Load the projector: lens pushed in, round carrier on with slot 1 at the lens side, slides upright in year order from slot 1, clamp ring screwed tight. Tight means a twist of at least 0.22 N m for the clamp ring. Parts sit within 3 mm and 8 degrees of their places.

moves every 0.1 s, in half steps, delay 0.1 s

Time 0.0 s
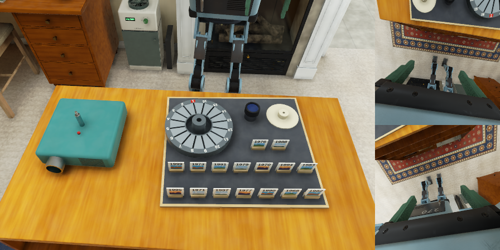C552 R506619517500600500401500515110e439601507 L569638473500600500401500515110e642606481

hold
R499502497500502500500
R497506496501506498500e489496510
R497510492504512497500e478490518
R497514488504518497500e473486525
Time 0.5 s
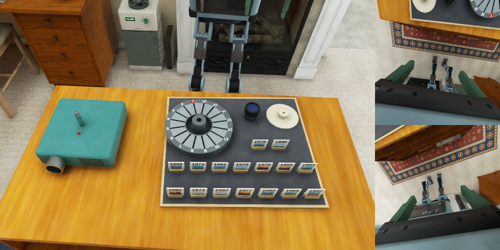C552 R506620516501600500402500518110e438601508 L569638473500600500401500515110e642606481

R495520482504524495500e469490527
R495522478505530494497e468492529
R494522475505532494500e468494529
R492522474505534494500e470494530
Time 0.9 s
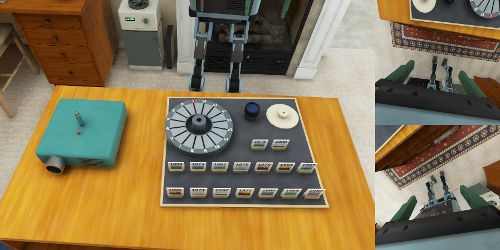C552 R505624512504600504407503537107e432599514 L569638473500600500401500515110e642606482

R492522474506534492500
R494518475504532491500e478508518
R496524476505532494500
R496524476505532494497
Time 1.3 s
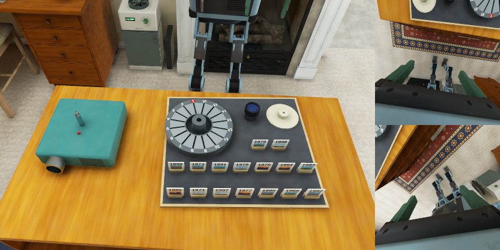C552 R504629506511599506419506558107e427599518 L569638473500600500401500515110e642607481

R495524473505534494507
R493522472505534494500
R492524474505532494500
R492524474505532494505
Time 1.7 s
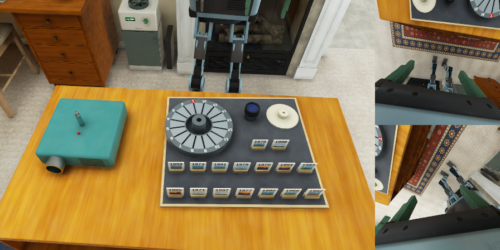C552 R503634501518598507436506577107e424603520 L569638473500600500401500515110e642606481

R492524474506532492500
R492524474506532492500
R494522475505534494500e488510512
R494522475505534494500
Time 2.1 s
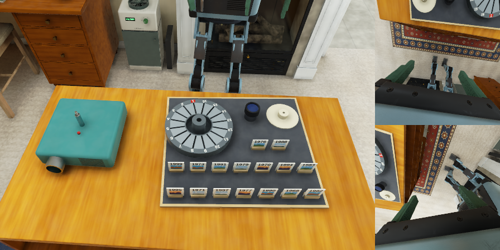C552 R501639495525597507457505590102e421607522 L569638473500600500401500515110e642606481

R492522474505532494500
R492524474505532494497
R496524471503532493500
R499526471504532491497
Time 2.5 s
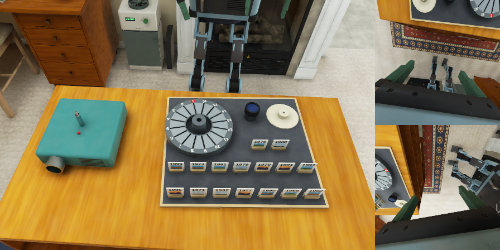C552 R500644490530595504481502598099e418610524 L569638473500600500401500515110e642606481

R504528469503532490500
R512528466500530487500
R522528464496530485500e496514503
R529530463495528482496
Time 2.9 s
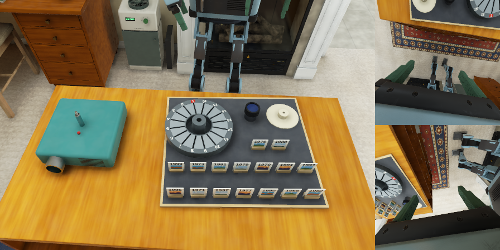C552 R502650483539592497504501600098e417614525 L569638473500600500401500515110e642606481

R532530462493528481500
R531530459492528480500
R529528458491528482500
R531532459493528483497
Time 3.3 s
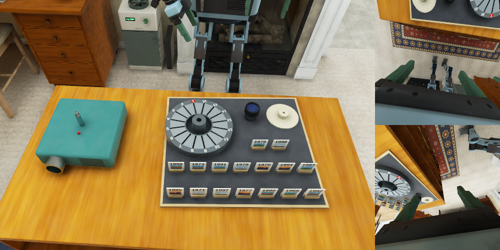C552 R508657474549586483526504597094e417619525 L569638473500600500401500515110e642606481

R532534457493528481500
R532530456492528480500
R530528457492528480500
R529530458493528481500e511524486
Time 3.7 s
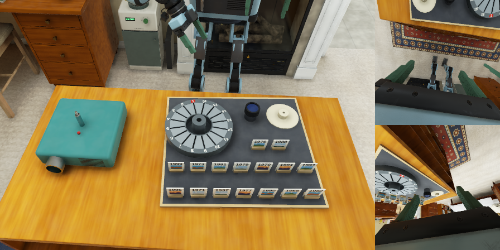C552 R515664465555577468546504589091e419625522 L569638473500600500401500515110e642606481

R527528462493526483500
R524522469494524486503
R519516478494518488500
R513512486497512492496
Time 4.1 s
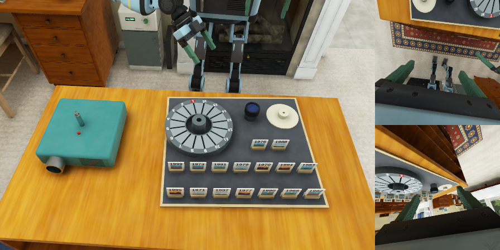C552 R521669457557569455562501579094e422630519 L569638473500600500401500515110e642606481

R506506492
R502502496498502499500
hold
hold
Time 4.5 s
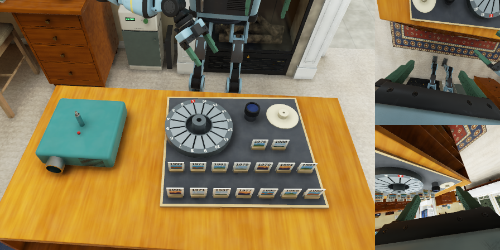C552 R522671456557567452565500576088e423633518 L569638473500600500401500515110e642606481

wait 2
R505504494499502497500
R513506486497504496503
R526510475495506496500
R535512464492508494495
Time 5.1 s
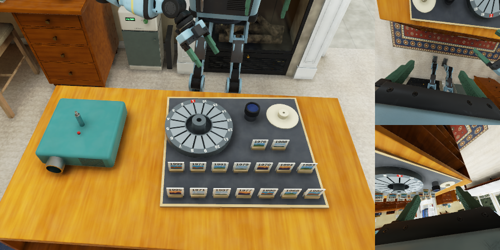C552 R523671455557566450566500575090e424635518 L569638473500600500401500515110e642606481

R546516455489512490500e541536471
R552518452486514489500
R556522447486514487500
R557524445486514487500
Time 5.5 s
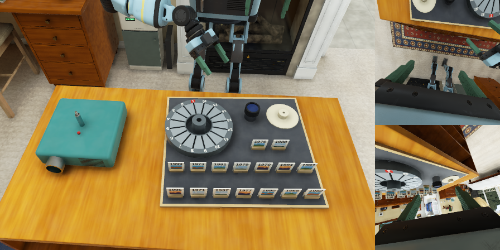C552 R533674446556558441572501570085e432642512 L569638473500600500401500515110e642606481

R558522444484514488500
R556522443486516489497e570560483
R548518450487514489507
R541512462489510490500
